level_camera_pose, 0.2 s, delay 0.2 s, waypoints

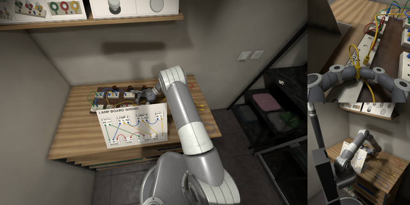R -128 811 541, -76 58 -29, -39 -6 92, 4, tips 0 -16 158, 30 126 156, 0 11 160, -30 126 155. Base. Head 16 55. Camera 875, 0 82 57, 100 0 0
R468703385424558471461494592004t500500500i500500500m500500500r500500500 B500500500 E500500

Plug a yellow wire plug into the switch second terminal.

R470703386428564472461496592000t500503499i500502498m500495497 B500500501
